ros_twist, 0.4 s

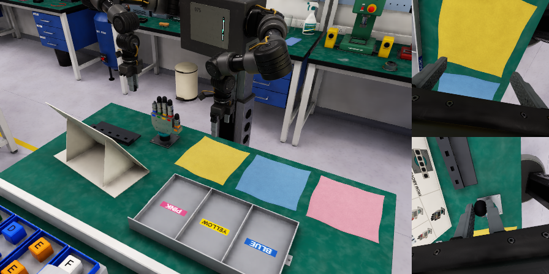R 434 -194 260, 0 -1 -100, -98 -18 0, 21. L 351 237 182, 0 0 -100, -98 -18 0, 110. Base. Camera 1250 853 924, -64 -49 -59, -62 79 1

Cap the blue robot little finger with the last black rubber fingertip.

right_twist: {linear: {x: -0.059, y: 0.166, z: -0.004}, angular: {x: 0.00, y: 0.00, z: 0.00}}
right_gripper: {position: 0.015}
left_twist: {linear: {x: 0.000, y: 0.000, z: 0.000}, angular: {x: 0.00, y: 0.00, z: 0.00}}
left_gripper: {position: 0.110}
cmd_vel: {linear: {x: 0.000, y: 0.000}, angular: {z: 0.000}}
